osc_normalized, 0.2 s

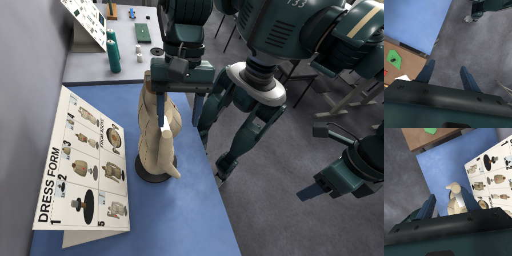R 516 108 404, 16 26 -95, 85 -53 0, 62. L 339 393 339, 0 -1 -100, -98 18 0, 62. Base. Camera 691 291 704, -48 -39 -78, -76 63 16

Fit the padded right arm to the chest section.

[-0.190, 0.061, 0.075, -0.037, 0.011, -0.001, -0.12, 0.000, 0.000, 0.000, 0.000, 0.000, 0.000, -0.12, 0.000, 0.000, 0.000]
